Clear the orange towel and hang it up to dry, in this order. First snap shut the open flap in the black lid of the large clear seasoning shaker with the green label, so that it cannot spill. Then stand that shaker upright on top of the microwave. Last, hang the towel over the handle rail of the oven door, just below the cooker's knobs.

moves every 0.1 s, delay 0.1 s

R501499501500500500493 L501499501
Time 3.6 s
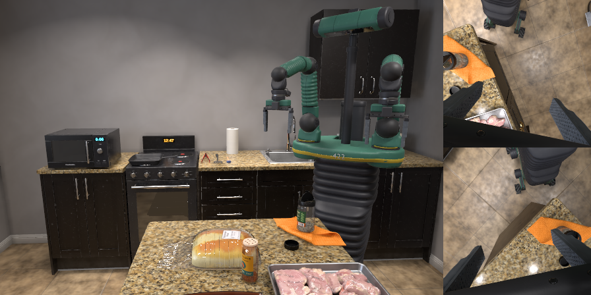C511 R568557629500600500586500449110e618476689 L655558546500600500586500449110e692484615

R502502498499498500500 L498502502499502501500
R504508492497495500487 L494506503499504503500
R508515486496491500500 L490512505498507506500
R510522479494487501486 L485518507497509509500
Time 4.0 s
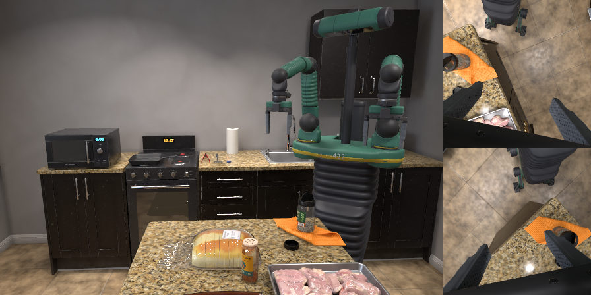C511 R569560627500600498589499454090e618476688 L654560546497600499584502446110e692484615

R511526475492485501500 L481522508496511511500
R513528473491484500485 L480524509496512512500
R513529473491483500500 L479524509495513512500
R513529472491483501484 L479524509495513512500
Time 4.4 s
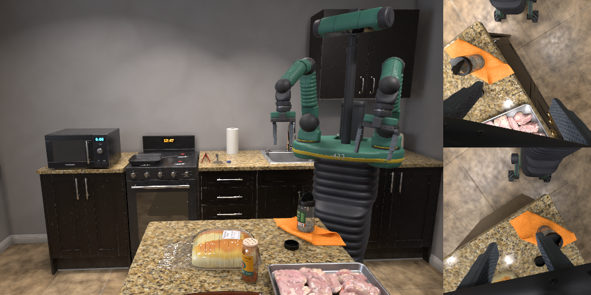C511 R574572616502599487597495475061e615476685 L645570549481598496572511432110e695482618

R513528472491483501500 L478524509496513512500
R514528472491483501484 L479525509496513512500
R513529472491483500500 L479525510495513512500
R514529472491483500485 L479524510495513513500
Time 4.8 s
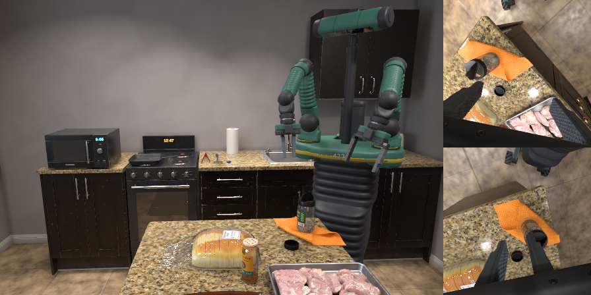C511 R579585603505597477600495501031e610478680 L636582553464593495555517418110e696482617

R513528473491483501500 L478524510496513513500
R514528473491483501490 L479524510496513512500
R513527474491484500500 L479523510496513512500
R512525476491485500495 L480523510495513513500
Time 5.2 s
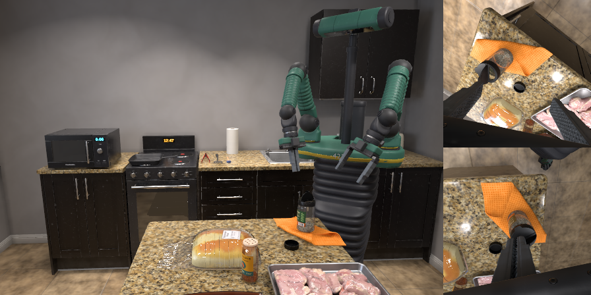C511 R585598591512594468596497527004e600483671 L626593557448585498535520408110e698485610

R510519481493488500500 L481523510495514513500
R507513487495492500500 L483521509496514513500
R504506493497495501500 L484521509496513513500
R503501497 L485522509496513513500
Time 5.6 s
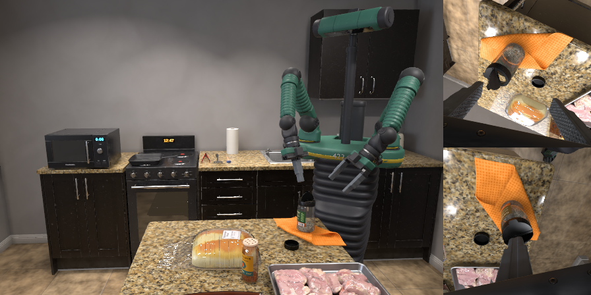C511 R588606584518591462591499542000e591490665 L618603561434575505512518402110e704494595

R502499500499500500500 L485525508496513513500
L484529508495513513500
L485532508495513512500
L487531507496513512500
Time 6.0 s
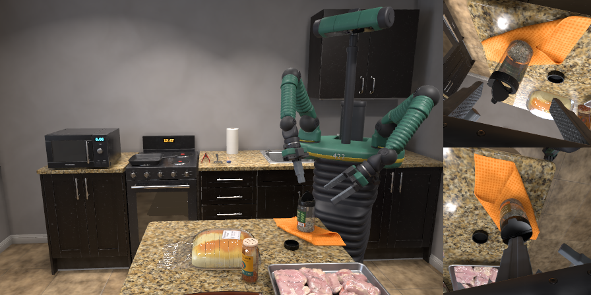C511 R589606583518591462591500543000e590490665 L611615564423562515490512401110e711513579

L490529506496512512500
R500498502 L493527506496511511500
L495521505497509509500e497537491
L496515504498507507500e494526495
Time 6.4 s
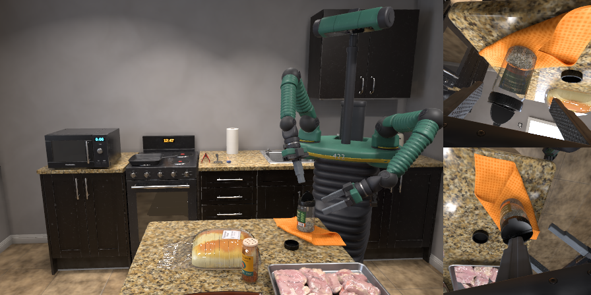C511 R589606583518591462591500542000e590490665 L607628566418551527471503404110e713535570

L497509503498504504500
hold
hold
hold
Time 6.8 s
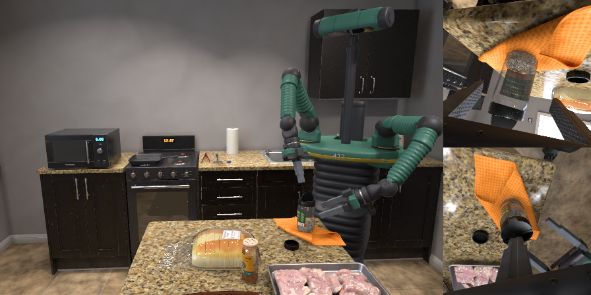C511 R589606583518591462591500542000e590490665 L606632567417547530466500406110e712543569

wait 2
R500498502 L500498502
L500497502
L501497502
hold
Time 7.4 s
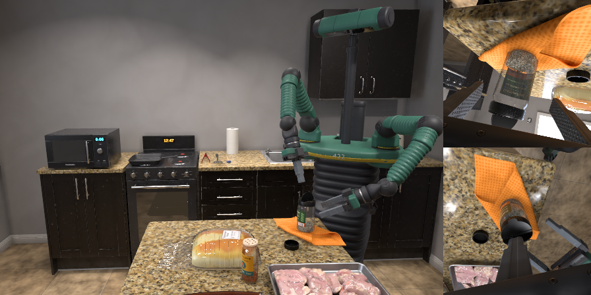C511 R589606583518591462591500542000e590490665 L606631567417547530466500406110e712542569

hold
R500498501 L498500502
L491504506
R500500501 L482509510
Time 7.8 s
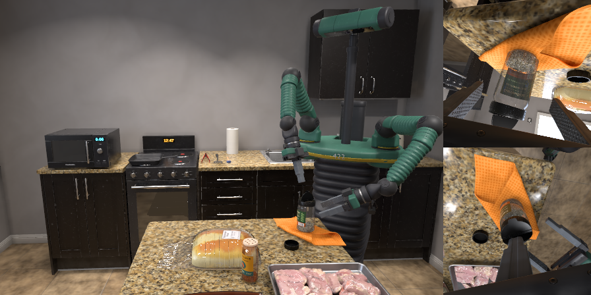C511 R589606583518591462591500542000e590490665 L606632567417547530466500406110e712542569

R501507500 L477512511
R501514498 L475513511
R502518497 L475513511
R502518496 L476512510
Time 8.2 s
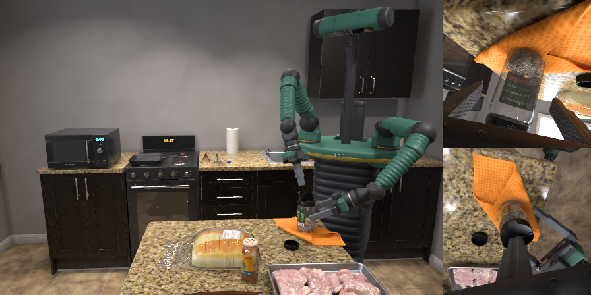C511 R589610583518591462591500543000e589492664 L596638572417547530466500406110e706549568

R503517497 L479510509
R502515498 L483509508
R502508500 L490504505
L497500502
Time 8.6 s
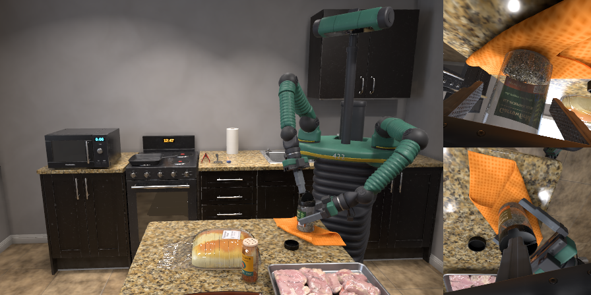C511 R590618581518591462591500542000e586497659 L587643575417547530466500406110e699555569

hold
R501498501 L502498501500500500460
L501498501500500500460
L500499501500500500460
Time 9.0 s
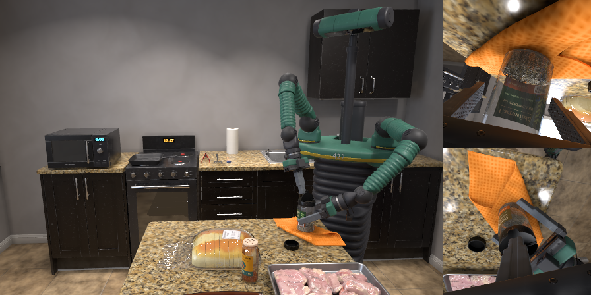C511 R590618581518591462591500542000e586497659 L587643575417547530466500406099e698556569

L500499501500500500464
hold
hold
hold
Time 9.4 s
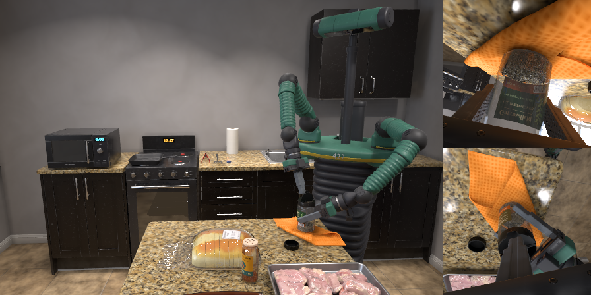C511 R590618581518591462591500542000e586497659 L587643575417547530466500406075e698556569

hold
hold
R505499492
R510499482
